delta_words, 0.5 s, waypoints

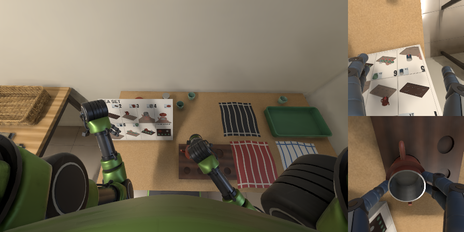R 110 787 213, 0 100 0, -5 0 -100, 53, tips 0 -35 145, 12 35 147, -12 35 147. L -365 661 288, 0 100 0, -96 0 28, 126, tips 0 75 145, 12 -74 147, -12 -74 147. Base. Camera 1645, 0 87 48, 100 0 0

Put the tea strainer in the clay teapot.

R right 1 up 1 tipaway 0 open 11t500493500i500507500m500506500 L right 0 B500500500
